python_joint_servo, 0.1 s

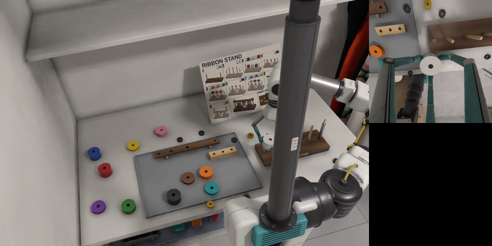R joints 102 59 -80 117 -81 102 4, 434 -207 156, 0 1 -100, -59 -81 0, 49, tips 0 -30 198, 27 16 199, -27 16 199. Torso joints 256. Base. Camera -339 273 1133, 70 -13 -70, -25 -97 -7
arm.servo_j([1.787, 1.036, -1.389, 2.035, -1.410, 1.781, 0.079])
arm.gripper.move(0.049)
arm.move_thumb(0.000, -0.030, 0.198)
arm.move_index(0.027, 0.016, 0.199)
arm.move_middle(-0.027, 0.016, 0.199)
torso.move(0.256)
base.move(0.000, 0.000, 0.000)

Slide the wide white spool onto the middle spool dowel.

arm.servo_j([1.793, 1.174, -1.361, 1.976, -1.419, 1.834, -0.116])
arm.gripper.move(0.034)
arm.move_thumb(0.000, -0.011, 0.193)
arm.move_index(0.000, 0.000, 0.190)
arm.move_middle(0.000, 0.000, 0.190)
